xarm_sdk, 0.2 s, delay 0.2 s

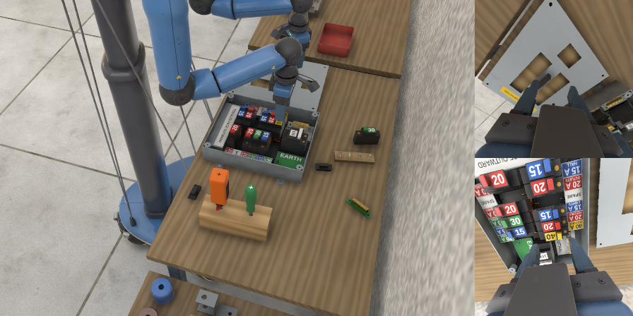R 369 -132 124, 0 0 -100, 34 94 0, 60. L 435 117 123, 0 0 -100, 29 -96 0, 60. Base. Camera 189 -1118 1102, 2 63 -78, 100 -4 0
right.set_servo_cartesian([368.6, -132.3, 124.2, -179.9, 0.3, 159.9])
right.set_gripper_position(544)
left.set_servo_cartesian([435.5, 117.0, 123.3, 180.0, 0.0, 16.8])
left.set_gripper_position(544)
base.move(0.0, 0.0, 0.0)

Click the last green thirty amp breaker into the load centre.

right.set_servo_cartesian([369.0, -132.2, 124.8, -179.9, 0.3, 159.9])
left.set_servo_cartesian([435.4, 116.9, 123.4, 180.0, 0.0, 16.8])
base.move(-6.1, -6.2, 4.1)
